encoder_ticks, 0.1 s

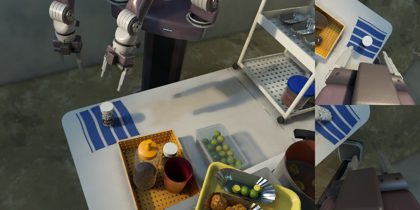R joints 6 24 28 98 -1 30 -26, 437 -233 184, 0 0 -100, 34 -94 0, 60. L joints -26 27 21 95 0 18 1, 493 -24 224, 30 -15 -94, -43 -90 0, 83. Torso joints 727. Camera 1142 304 907, -65 -15 -74, -33 94 9
2122,2325,2363,3160,2041,2393,1754,60,1749,2361,2285,3125,2045,2247,2057,83,727

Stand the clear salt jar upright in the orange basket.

2121,2322,2357,3163,2041,2399,1755,60,1751,2355,2286,3123,2046,2253,2054,83,703
